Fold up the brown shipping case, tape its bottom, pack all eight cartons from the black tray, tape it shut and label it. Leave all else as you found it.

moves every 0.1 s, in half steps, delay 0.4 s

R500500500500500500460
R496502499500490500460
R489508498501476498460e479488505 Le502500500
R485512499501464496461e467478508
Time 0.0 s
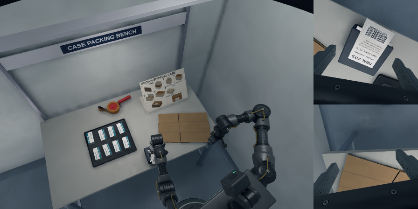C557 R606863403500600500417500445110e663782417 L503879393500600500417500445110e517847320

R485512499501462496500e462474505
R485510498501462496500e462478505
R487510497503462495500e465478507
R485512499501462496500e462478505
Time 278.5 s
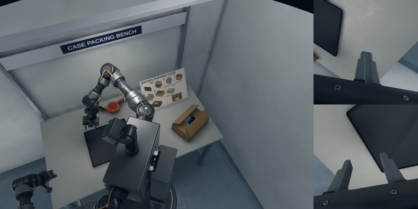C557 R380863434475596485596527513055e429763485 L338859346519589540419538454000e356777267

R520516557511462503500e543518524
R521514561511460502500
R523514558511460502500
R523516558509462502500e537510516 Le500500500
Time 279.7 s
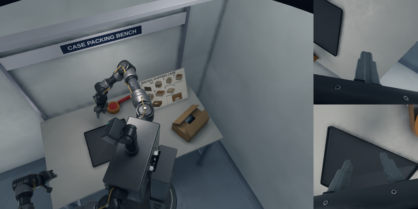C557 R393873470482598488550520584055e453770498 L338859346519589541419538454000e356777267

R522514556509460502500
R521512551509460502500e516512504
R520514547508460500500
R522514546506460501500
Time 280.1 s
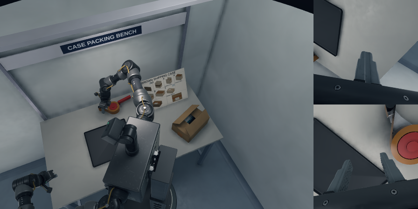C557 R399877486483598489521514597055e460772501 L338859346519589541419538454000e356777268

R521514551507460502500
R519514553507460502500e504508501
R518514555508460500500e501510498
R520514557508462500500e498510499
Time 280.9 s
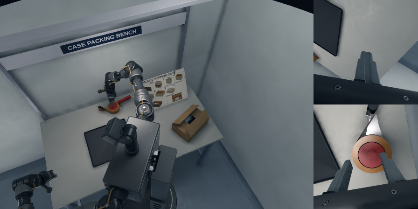C557 R407883508487599491464504593055e463775501 L338859346519589541419538454000e356777268

hold
hold
hold
R514512507507500488500
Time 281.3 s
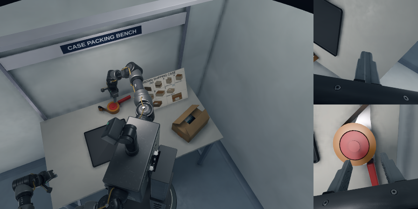C557 R410885517488599492446500584055e463777501 L338859346519589541419538454000e356777268

R527524516517500475500
R531528519521502468500
R531526519521502468500
R531526517519502469500e445534476
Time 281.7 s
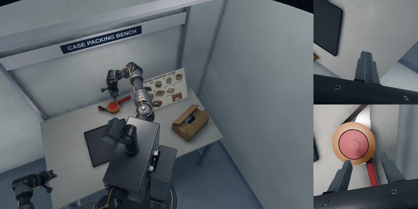C557 R410885517488599492445500584055e463777501 L338859346519589541419538454000e356777268

R533526517521502468500
R529528518519500469500
R523530517518500471500
R517542510512500481500e457560461
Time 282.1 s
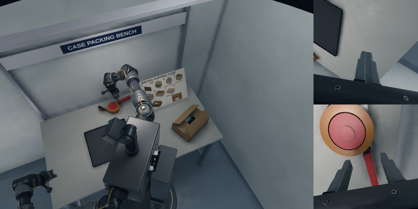C557 R416890520507600505446500584055e454780498 L338859346519589541419538454000e356777268

R510552506
R509558504
R505556503
R497540497
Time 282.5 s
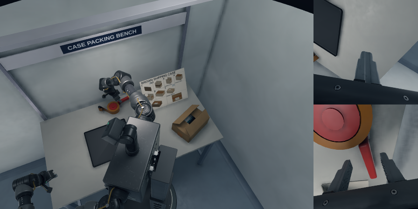C557 R423897525530593519447500585055e440792489 L338859346519589541419538454000e356777267

R488522493
R488506495
hold
R500500500
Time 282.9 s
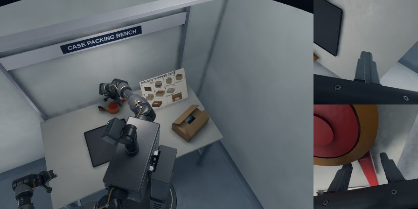C557 R424909525532593519447501585055e436803482 L338859346519589541419538454000e356777267

R500500500500500500460
R500500500500500500460
R500500500502500500460
R500500500502500500462
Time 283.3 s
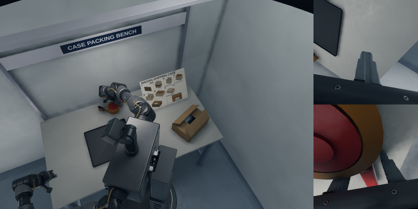C557 R422910524532593520447500585055e435804481 L338859346519589541419538454000e356777268

R500500498500500500500
hold
hold
hold
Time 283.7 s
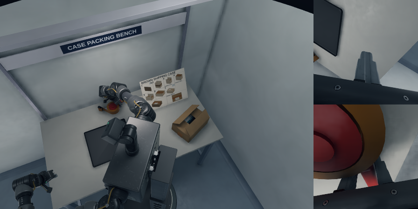C557 R422910524532593520447500585024e435804481 L338859346519589541419538454000e356777268

R502452500
R502406501
R500378502
R499378496
R489384488497504503500
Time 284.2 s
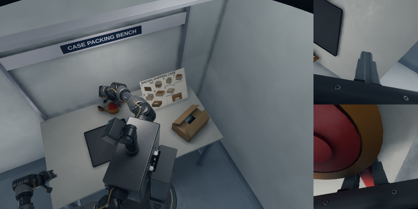C557 R423908524532592521446500584022e436801483 L338859346519589541419538454000e356777267

R478398479495510505500
R473424474492518510500
R472448470489528515500
R469460466486532520500
